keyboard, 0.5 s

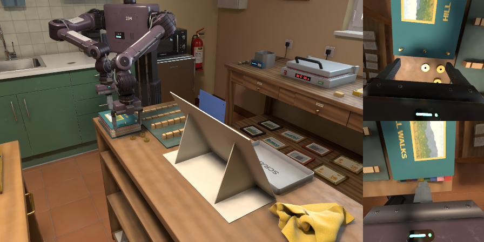R -367 540 1301, 7 99 -12, -86 0 -51, 0. L -241 540 1090, -7 99 12, 86 0 51, 106. Base. Camera 603, 0 43 90, 100 0 0

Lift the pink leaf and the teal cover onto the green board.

R> d4 f12 s8 L> a5 f14 w8
